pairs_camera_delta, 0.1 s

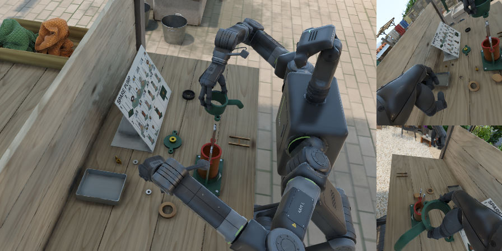R 104 -96 1375, 18 81 55, -74 48 -47, 75, tips 15 2 126, 24 93 128, 5 91 125, -10 42 56, -22 42 51. L -88 168 1093, -9 64 76, 39 73 -56, 10, tips 18 -29 106, 18 -65 108, 6 -44 74, -10 -40 66, -21 -39 59. Base. Camera 2000, 6 -70 -71

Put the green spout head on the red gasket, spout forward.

R: position x=-5 y=+17 z=-51 rotation rx=-1.0 ry=+6.4 rz=+5.6 grip=-15 thumb thumb_x=+2 thumb_y=+32 thumb_z=-2 index index_x=-1 index_y=-9 index_z=+1 middle middle_x=+1 middle_y=-21 middle_z=-3 ring ring_x=+0 ring_y=+0 ring_z=+0 little little_x=+1 little_y=-1 little_z=+1 | L: position x=+0 y=+0 z=+0 rotation rx=+0.1 ry=+0.0 rz=+0.0 grip=+1 thumb thumb_x=+0 thumb_y=+0 thumb_z=+1 index index_x=+0 index_y=+0 index_z=+0 middle middle_x=+0 middle_y=+0 middle_z=+0 ring ring_x=+0 ring_y=+0 ring_z=+0 little little_x=+0 little_y=+0 little_z=+1
